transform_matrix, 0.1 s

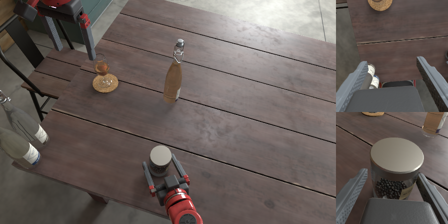R 549 -272 50, 73 52 -45, 58 -82 -1, 80. L 667 2 309, 0 0 -100, 0 -100 0, 80. Camera 311 -307 713, 54 8 -84, 28 -96 9
right matrix: 0.370 0.578 0.728 0.549 0.255 -0.816 0.518 -0.272 0.893 -0.006 -0.449 0.050; gripper: 0.080
left matrix: 1.000 0.000 -0.002 0.667 0.000 -1.000 0.001 0.002 -0.002 -0.001 -1.000 0.309; gripper: 0.080

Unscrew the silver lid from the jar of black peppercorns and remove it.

right matrix: 0.373 0.572 0.730 0.552 0.259 -0.820 0.510 -0.270 0.891 -0.001 -0.454 0.048
left matrix: 1.000 0.000 -0.001 0.666 0.000 -1.000 0.001 0.002 -0.001 -0.001 -1.000 0.309
